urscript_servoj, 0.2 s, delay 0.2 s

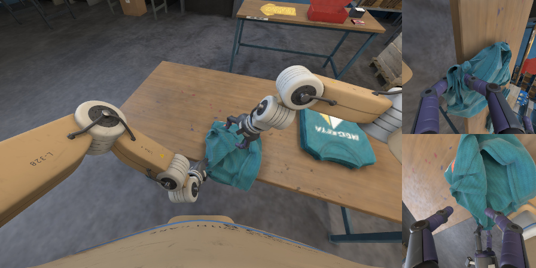R joints 74 27 -78 109 -80 -31 -47, 426 -125 171, 36 22 -91, -78 -47 -42, 60, tips 0 -39 146, 0 38 147. L joints 72 -7 -131 95 -30 -65 -25, 363 -24 45, 65 -31 -70, 67 -21 71, 3, tips 0 -6 143, 0 -25 145. Torso joints 586. Base. Head 0 54. Camera 91 -1 646, 59 0 -81, 0 -100 0
servoj([1.2913, 0.4756, -1.3673, 1.8975, -1.3947, -0.5378, -0.8265]) # right
rq_move(133) # right
set_thumb([0.000, -0.039, 0.146]) # right
set_index([0.000, 0.038, 0.147]) # right
servoj([1.2538, -0.1303, -2.2841, 1.6608, -0.5290, -1.1366, -0.4320]) # left
rq_move(249) # left
set_thumb([0.000, -0.006, 0.143]) # left
set_index([0.000, -0.025, 0.145]) # left
set_torso([0.586])
set_base([0.000, 0.000, 0.0000])
set_head([-0.0023, 0.9414])

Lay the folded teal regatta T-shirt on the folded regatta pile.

servoj([1.2909, 0.4766, -1.3669, 1.8979, -1.3939, -0.5376, -0.8276]) # right
servoj([1.2630, -0.1538, -2.2944, 1.6372, -0.5100, -1.1062, -0.4486]) # left
rq_move(255) # left
set_thumb([0.000, -0.022, 0.132]) # left
set_index([0.000, 0.005, 0.132]) # left
set_base([-0.001, 0.001, 0.0262])
set_head([-0.0034, 0.9405])
